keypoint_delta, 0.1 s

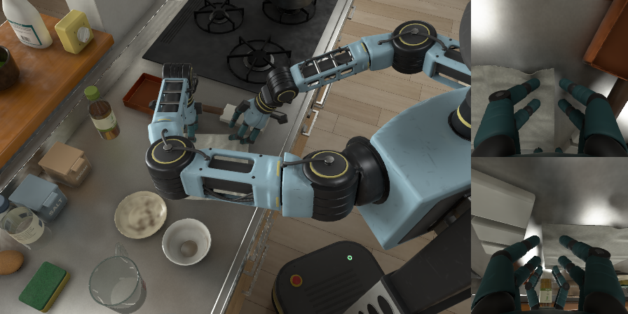R 5 864 658, -49 87 0, 0 1 -100, 28, tips 19 -22 131, 19 22 131, -19 22 131, -19 -22 131. L -140 872 665, 0 100 0, 4 0 100, 27, tips 19 22 131, 19 -22 131, -19 -22 131, -19 22 131. Camera 895, 0 83 55, 100 0 0

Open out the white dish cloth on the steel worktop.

R500505500501500496501500505i500500500m500500500r500500500 L500504500500501504499501495i500500500m500500500r500500500
